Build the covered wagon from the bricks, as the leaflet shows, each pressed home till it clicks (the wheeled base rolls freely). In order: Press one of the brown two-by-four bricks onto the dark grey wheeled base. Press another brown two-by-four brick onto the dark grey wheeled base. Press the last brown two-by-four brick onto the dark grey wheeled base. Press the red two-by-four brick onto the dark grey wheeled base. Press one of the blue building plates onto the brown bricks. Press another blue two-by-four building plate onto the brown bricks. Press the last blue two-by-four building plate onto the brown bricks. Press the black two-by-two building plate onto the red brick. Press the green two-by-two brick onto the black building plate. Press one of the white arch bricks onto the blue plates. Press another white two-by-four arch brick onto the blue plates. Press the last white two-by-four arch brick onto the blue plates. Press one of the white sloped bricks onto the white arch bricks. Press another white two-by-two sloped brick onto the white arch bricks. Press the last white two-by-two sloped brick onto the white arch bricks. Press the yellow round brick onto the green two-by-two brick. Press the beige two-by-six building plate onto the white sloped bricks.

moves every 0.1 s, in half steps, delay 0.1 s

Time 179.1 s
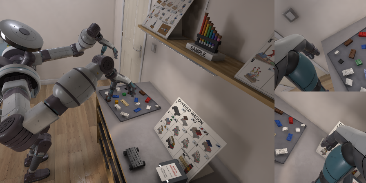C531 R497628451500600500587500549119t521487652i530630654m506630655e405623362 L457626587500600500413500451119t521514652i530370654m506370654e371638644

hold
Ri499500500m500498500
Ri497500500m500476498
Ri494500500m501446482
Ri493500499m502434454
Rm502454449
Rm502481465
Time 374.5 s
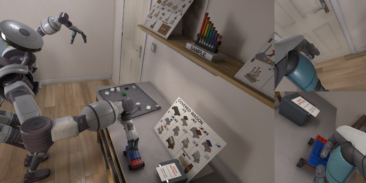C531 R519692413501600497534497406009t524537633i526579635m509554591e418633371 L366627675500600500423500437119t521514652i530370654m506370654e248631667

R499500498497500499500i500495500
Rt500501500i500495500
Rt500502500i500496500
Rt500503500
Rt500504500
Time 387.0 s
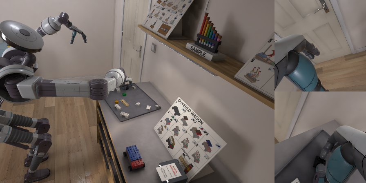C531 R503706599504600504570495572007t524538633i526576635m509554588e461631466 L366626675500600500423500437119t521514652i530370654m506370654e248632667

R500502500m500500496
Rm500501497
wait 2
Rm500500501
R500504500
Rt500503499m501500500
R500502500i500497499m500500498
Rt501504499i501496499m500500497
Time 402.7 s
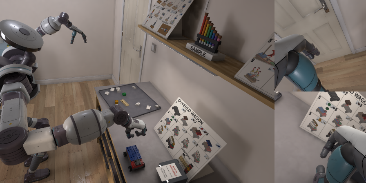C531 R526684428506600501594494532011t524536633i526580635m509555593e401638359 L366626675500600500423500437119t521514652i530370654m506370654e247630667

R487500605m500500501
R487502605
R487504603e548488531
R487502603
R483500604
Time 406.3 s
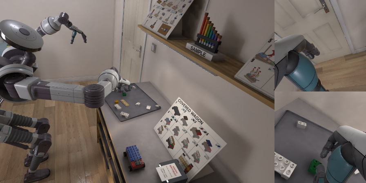C531 R499699570505600502594495532010t524537634i526579635m509555593e460630445 L366626675500600500423500437119t521514652i530370654m506370654e248631667

R499512498
R498508501
R498506501
R499504498
R499504498
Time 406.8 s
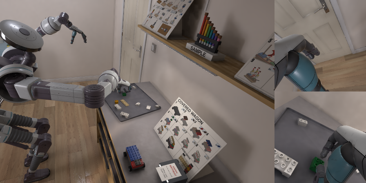C531 R499701569505600502595495532010t524537634i526579635m509555593e460630445 L366626675500600500423500437119t521514652i530370654m506370654e248631667

R499504498
R500506500
hold
R500504500
R500504500
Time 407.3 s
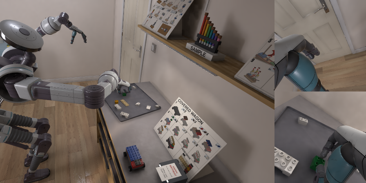C531 R499703569505600502594495532010t524537634i526579635m509555593e460631445 L366626675500600500423500437119t521514652i530370654m506370654e248631667

R500504500
R500500500t500499500
hold
hold
hold
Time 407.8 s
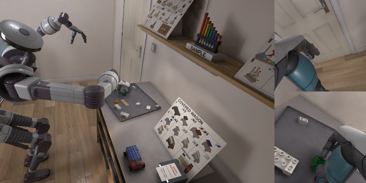C531 R498703569505600502594495532010t524537633i526579635m509555593e460631445 L366626675500600500423500437119t521514652i530370654m506370654e248631667

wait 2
Rt500502500i500498500
Rt500505500i500495500
hold
Rt500499500i500499500
Rt501501498i501498498m500500499
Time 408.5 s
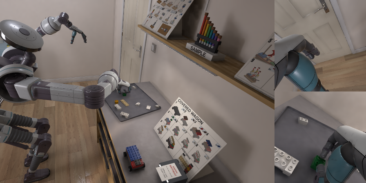C531 R498703569505600502594495532007t524539634i526577636m509555593e460631445 L366626675500600500423500437119t521514652i530370654m506370654e248631667

Rt501503497i501496497m500499496
R500502500t501505498i501495498
Rt501506498m500500496
R500502500t500504499i500497499m500500496
Rt500502499i500498499m500500496
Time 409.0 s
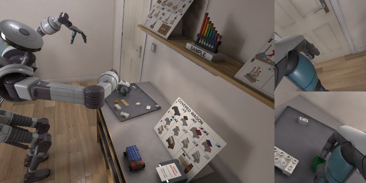C531 R498703569505600502594495532006t524539633i527576635m509554588e460631445 L366626675500600500423500437119t521514652i530370654m506370654e248631667

Rm500500496
Rm500500497
Rt501503499i501497499m500501497
Rt501504499i501496499m500501497
Rm500501497
R500504500t500505499i500495498m500501497
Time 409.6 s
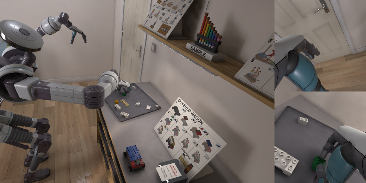C531 R498703569505600502595495532007t524539633i527576635m509555582e460631445 L366626675500600500423500437119t521514652i530370654m506370654e248631667

hold
Rt501506498i501494498
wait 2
R500498500
R500496500
R502494499t501505499i501495498
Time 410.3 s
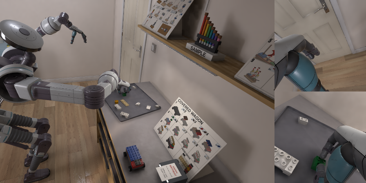C531 R498703569505600502594495532007t524539633i526576636m509556579e460631445 L366627675500600500423500437119t521514652i530370654m506370654e248631667

R502490499t500503499i500497498
R500488500m500499502
R500490500501502502500m500499503
Rm500499503
R501500502500500500500m500500502
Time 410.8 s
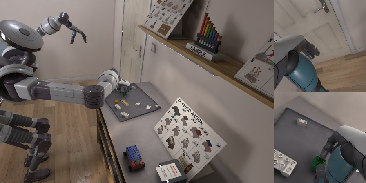C531 R499700569504600502595495532007t524539633i526576635m509555581e460630445 L366626675500600500423500437119t521514652i530370654m506370654e248631667

R500500500
R500500500
hold
R500496500
R500488500
R500476500
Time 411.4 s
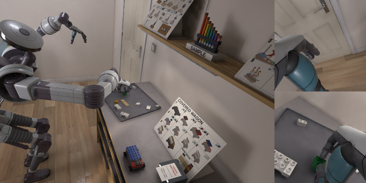C531 R499700569505600502595495532007t524539633i526576635m509555583e459630445 L366626675500600500423500437119t521514652i530370654m506370654e248631667

R500466500
R502456495e497474492
R503448486e494470485
R507444468e491474465
R510446447e488478449
